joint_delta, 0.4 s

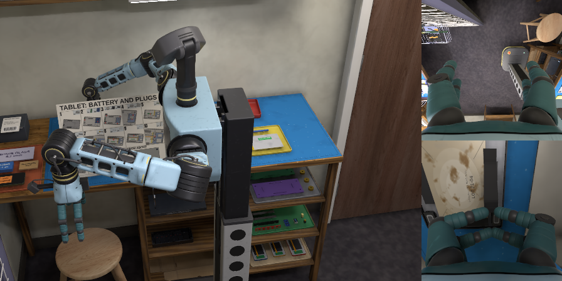R joints 40 81 -65 75 -90 72 81, 367 -561 883, -12 2 -99, -2 100 2, 6, tips 19 -12 109, 19 11 110, -19 5 107, -19 -5 107. L joints -1 120 20 96 123 -103 106, 388 409 1288, 0 0 -100, 0 -100 0, 112, tips 19 66 131, 19 -66 131, -19 -66 131, -19 66 131. Torso joints 789. Base. Camera 205 1411 2227, -13 -80 -59, -99 16 1

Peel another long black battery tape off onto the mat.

R493537499549501484518494t500507495i500488491m500492494r500507494 B500500500
